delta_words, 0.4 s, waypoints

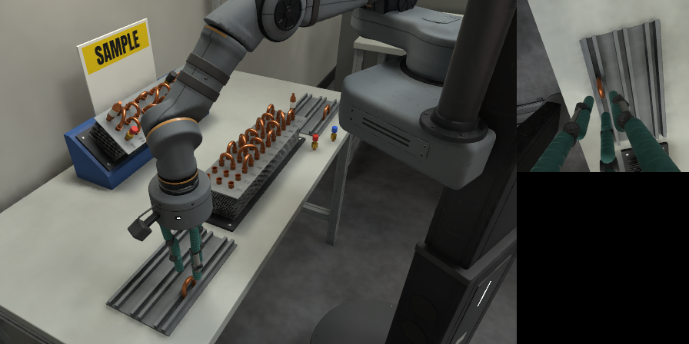R -129 609 524, 0 100 0, -100 0 -4, 31. Base. Camera 678, 0 60 80, 100 0 0

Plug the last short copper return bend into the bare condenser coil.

R left 1 down 24 tipaway 0 close 31 B500500500
